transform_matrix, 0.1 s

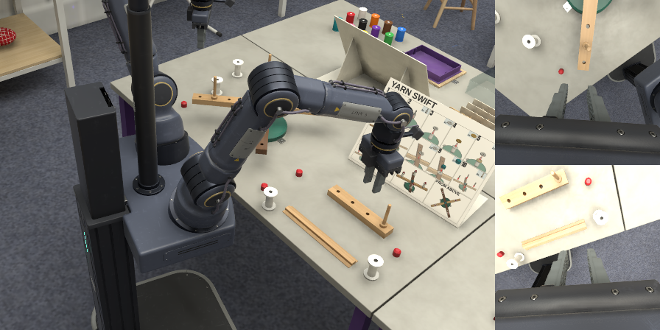R 442 -353 283, 0 0 -100, 0 -100 0, 28. L 286 394 307, 1 0 -100, -49 -87 0, 28. Base. Camera -361 -1153 1260, 36 66 -66, 90 -43 7
right matrix: 1.000 -0.001 -0.003 0.442 -0.001 -1.000 0.004 -0.353 -0.003 -0.004 -1.000 0.283; gripper: 0.028
left matrix: 0.871 -0.491 0.008 0.286 -0.491 -0.871 -0.004 0.394 0.009 -0.001 -1.000 0.307; gripper: 0.028
base: 0.000 0.000 0.000

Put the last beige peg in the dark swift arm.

right matrix: 1.000 0.000 0.005 0.483 0.000 -1.000 0.004 -0.338 0.005 -0.004 -1.000 0.246
left matrix: 0.876 -0.483 -0.001 0.284 -0.483 -0.876 -0.001 0.397 0.000 0.002 -1.000 0.312
